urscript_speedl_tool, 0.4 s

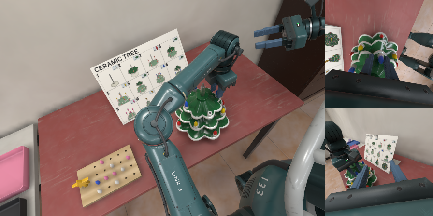R 274 407 528, -95 26 20, 20 0 98, 56. L 126 528 413, 1 100 0, 44 0 -90, 28. Base. Camera 1518, -12 82 56, 99 15 0

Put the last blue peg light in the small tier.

speedl(in_tool([0.000, 0.000, 0.000, 0.00, 0.00, 0.00]), a=5) # right
rq_move(126) # right
speedl(in_tool([0.003, -0.001, -0.098, 0.00, 0.00, 0.00]), a=5) # left
rq_move(191) # left
set_base([0.000, 0.000, 0.000])
